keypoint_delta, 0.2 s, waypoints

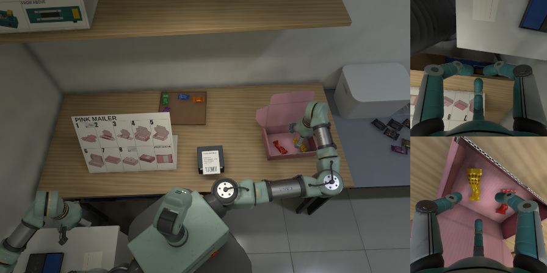R 397 1115 632, -1 100 8, -99 0 -13, 69, tips 0 -43 147, 36 21 147, -36 21 147. L -518 1031 234, 0 100 0, -76 0 -64, 21, tips 0 18 132, 16 -10 133, -16 -9 133. Base. Camera 1192, -3 86 50, 100 4 0

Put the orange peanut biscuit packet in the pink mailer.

R465458482494501505505501495t500501500i500500500m501500500 L500500500503500503496500497t500499500i500500500m499500500 B500500500
